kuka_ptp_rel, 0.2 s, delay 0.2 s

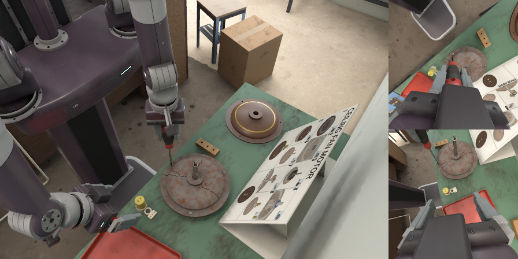R joints 22 14 59 87 51 45 -154, 368 -183 206, 4 58 -82, 100 -7 0, 94. L joints -30 18 36 112 -1 13 162, 317 41 201, 0 0 -100, 75 66 0, 33. Torso joints 864. Base. Camera 676 -288 865, -38 47 -80, 78 63 0

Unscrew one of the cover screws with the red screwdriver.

R: PTP_REL {A1 0.01, A2 -0.07, A3 0.04, A4 0.06, A5 0.03, A6 -0.03, A7 -0.06}
L: PTP_REL {A1 -0.03, A2 -0.30, A3 -0.31, A4 0.05, A5 -0.20, A6 0.74, A7 0.33}
L: GRIP(23.4)
